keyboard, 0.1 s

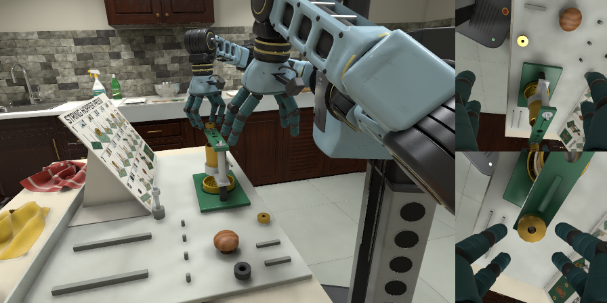R -71 179 776, 1 100 0, -76 1 -65, 48, tips 18 -32 131, 19 32 131, -19 32 131, -19 -32 131. L 58 135 493, -10 97 23, -93 -1 -36, 112, tips 18 66 131, 19 -66 131, -19 -67 131, -19 66 131. Base. Camera 377, -1 34 94, 100 4 0

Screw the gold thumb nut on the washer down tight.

R> x6 thumb 0 5 0 index 0 -5 0 middle 0 -5 0 ring 0 4 0
